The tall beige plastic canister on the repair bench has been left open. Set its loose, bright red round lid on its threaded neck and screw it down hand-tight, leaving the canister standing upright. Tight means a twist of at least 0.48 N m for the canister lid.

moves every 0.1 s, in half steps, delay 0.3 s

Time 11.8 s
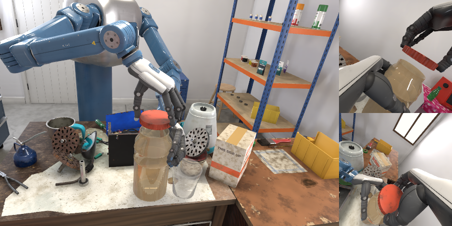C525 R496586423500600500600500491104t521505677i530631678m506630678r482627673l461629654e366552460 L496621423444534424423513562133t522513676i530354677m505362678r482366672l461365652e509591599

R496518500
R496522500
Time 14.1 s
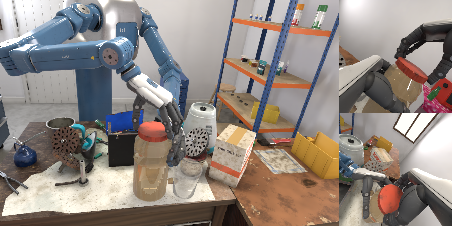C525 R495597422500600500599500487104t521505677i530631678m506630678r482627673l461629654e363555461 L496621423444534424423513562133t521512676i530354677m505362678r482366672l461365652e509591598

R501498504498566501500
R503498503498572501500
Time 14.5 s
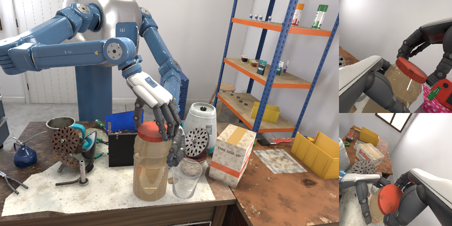C525 R495597422500600500588500452104t521505677i530631678m506630678r482627673l461629654e362555461 L496621423444534424423513562133t521512676i530354677m505362678r482366672l461365652e509591598

R504498500499580503500t503520501i499489501m500495500
R504498500499580503500
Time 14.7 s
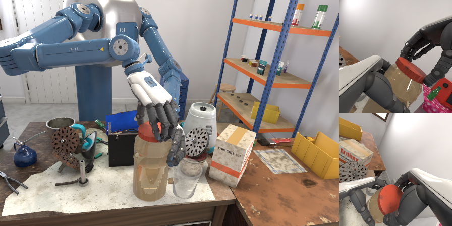C525 R495597422501600500572500430104t521504677i530630678m506629678r482627673l461629654e365557461 L496621423444534424423513562133t521512676i530354677m505362678r482366672l461365652e509591598

R504498500499578503500
R503498501500578504500t504525500
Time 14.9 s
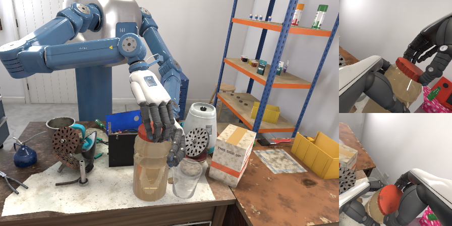C525 R495597422501600501548500412104t520504677i530630678m506629678r482627673l461629654e371560461 L496621423444534424423512562133t521512676i530354677m505362678r482366672l461365652e509591598

R503498501498578505500t504529499i499487500m501494499
R504498500498566505500t505530499 L498498505499500498500
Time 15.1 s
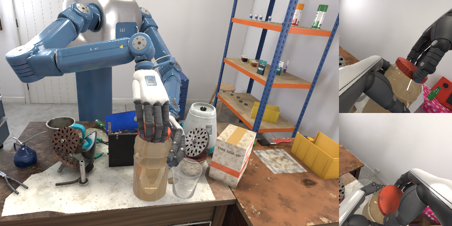C525 R496597422502600501527500404105t520503677i530629679m506629678r482627673l461629654e375562461 L496621423444534424423512562133t522512676i530353677m505362678r482366672l461365652e509590598

R504498500500548504500t505529499e563474498
R503498501500536504500t505527500i499487501e535424480 Lt497466505i500519505
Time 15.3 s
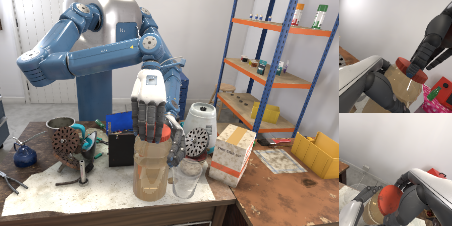C525 R496597422502600501491501400104t520503677i529629679m505628678r482627673l461629654e390566463 L496621423444534424423512562133t522512676i530353677m505362678r482366672l461365652e509590598

R497496499500534504500t505523500i499488501m500494500e528406477 L493498505
R497498499501534502500t505521500e530410482
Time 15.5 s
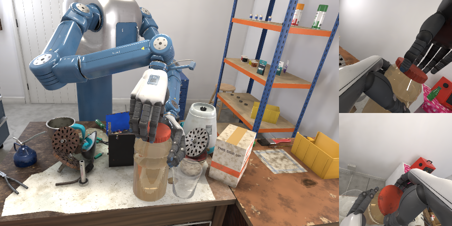C525 R496598422502600500469501405104t520504677i529630678m506629678r482627673l461629654e396565463 L496621422444534424423512562133t522512676i529353677m505362678r482366672l461365652e509590598

R499498498501536502500t506520500i500489500e536414489 L498498505
R499496498501540502500m501494500e545416494 L498498505
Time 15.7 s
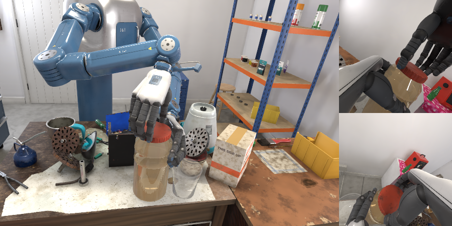C525 R496598422501600499458500409104t520504677i529630678m506629677r482627673l461629654e398555460 L496621423444534424423512562134t522512676i530351677m505362678r482366672l461365652e509590598

R499496498501544502500i500490501e547420500 Li500524506m501516500
R499496496500544500500t505518501i500491501m501496500e555428503
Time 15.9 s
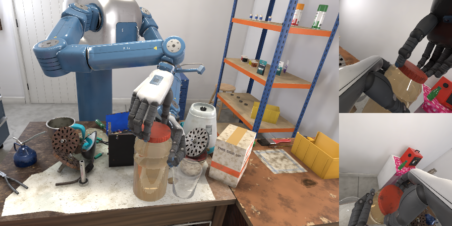C525 R496598422501600500446500416104t520504677i528630678m505629678r482627673l461629654e400546459 L496621423444534424423512562135t521512676i530350676m505362678r482366672l461365652e509590598

R499496496501546502500t505516501e555442509
R499496496501540502500e551456511 Lt498467504i499522505
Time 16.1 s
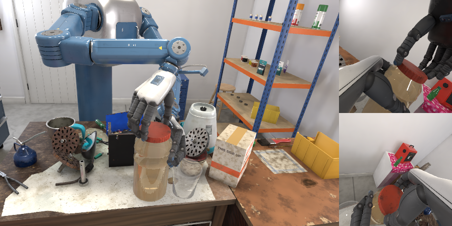C525 R496598422500600500434500425104t520504676i529630678m505629678r482627673l461629654e404537458 L496621423444534424423512563135t521512676i530350676m505362678r482366672l461365652e509590598

R499496498501524502500t506519501
Rt506520500i500490500m501495500
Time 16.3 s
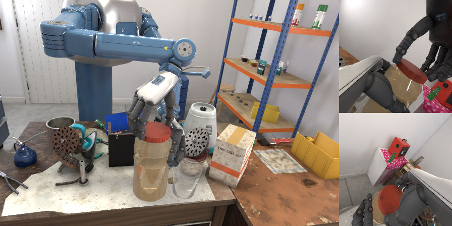C525 R496598422500600499423500437105t520504676i529630678m505629678r482627673l461629654e409531459 L496621422444534424423512563135t521512676i530351677m506362678r482366672l461365652e509590598

Rt506521500
L498498507
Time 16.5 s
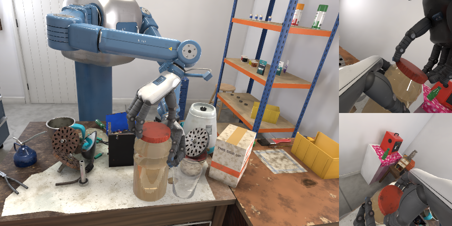C525 R496598421500600500415500448105t520504677i529630678m505629678r482627673l461629654e411528459 L496621422444534424423512563134t521512676i530352677m506362678r482366672l461365652e509589598

Rt504513501i500493501m500497500
Rt501503500i500498500m500499500
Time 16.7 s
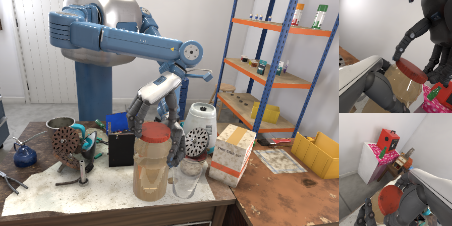C525 R496598421500600500414500449105t520504677i529630678m505629678r482627673l461629654e412528459 L496621422444534424423512562133t521512676i530354677m506362678r482366672l461365652e509589598

Rt500499500i500500501m500501500
Ri500501500r500501500l500501500
Rt501500500r500502500l500502499
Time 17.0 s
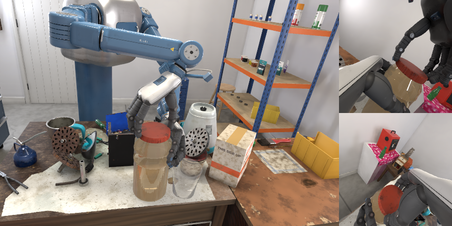C525 R496598421500600500414500449106t520503676i529630678m505630678r482627673l461629654e412528460 L496621422444534424423512562133t521512676i530354677m506362678r482366672l461365652e509589598

Rt502500501i500502500m500501500 Lt499466504
Rt502498501i500504500m500504500r500504500l500504499
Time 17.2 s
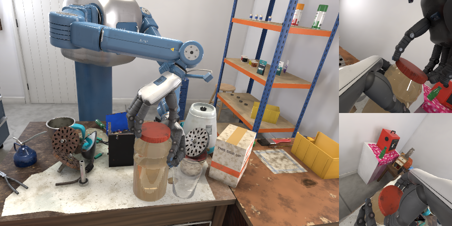C525 R496598421500600500414500449108t518501676i529631678m505631678r482627673l461629654e412528460 L496621422444534424423512562133t521512676i530354677m506362679r482366672l461365652e509590598

Rt503493501i500507500m501508500r500510500l500508497
Rt503491500i501507500m501508500r500512500l499509496
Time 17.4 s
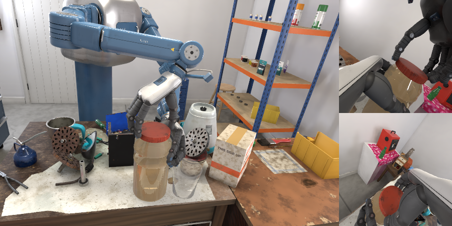C525 R496598421500600500414500449110t518500676i529632678m505631678r482628673l461630654e412528460 L496621423444534424423512562133t521513676i530355678m506362679r482366672l461365652e509590598

Rt501494500
Rt500499500
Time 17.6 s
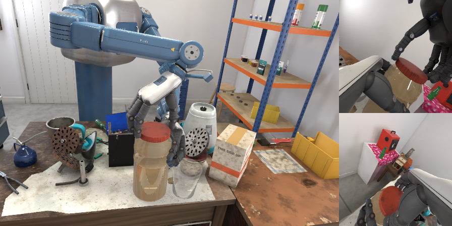C525 R496598421499600500414499449116t520498677i529635678m505635678r482632673l461634652e412528460 L496621423444534424423513562133t521513676i530355678m506362679r482366672l461365652e509590598

hold
R499496503500496500500e504492500
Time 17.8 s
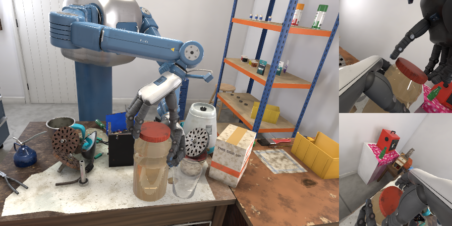C525 R496598421499600500414499449126t521492677i529640678m506639678r482639673l461638651e412528460 L496621423444534424423513562133t521513676i530355678m506362679r482366672l461365652e509590598

R499496503500480500500e491482499
R500494504500458500500
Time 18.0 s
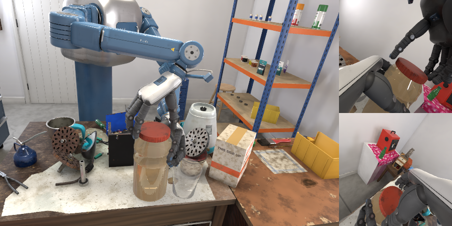C525 R496598421499600500414499449127t521492677i530640678m506640678r482641673l461638651e412528460 L496621423444534424423513562133t521513676i530355678m506362679r482366672l461365652e509590598

R498494505500428500500
R496496506499404498500e409484485
